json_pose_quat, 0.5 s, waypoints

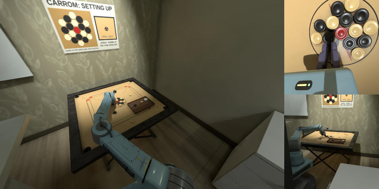R 819 141 519, 58 -18 -80, -29 -96 0, 10. Base. Camera 22 152 1127, 77 -30 -56, -36 -93 0
{"arm": {"position": [0.819, 0.141, 0.519], "rotation": [0.048, 0.937, -0.140, 0.315], "gripper": 0.010}, "base": [0.000, 0.000, 0.000]}

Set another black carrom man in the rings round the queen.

{"arm": {"position": [0.809, 0.140, 0.532], "rotation": [0.048, 0.938, -0.139, 0.315], "gripper": 0.037}}
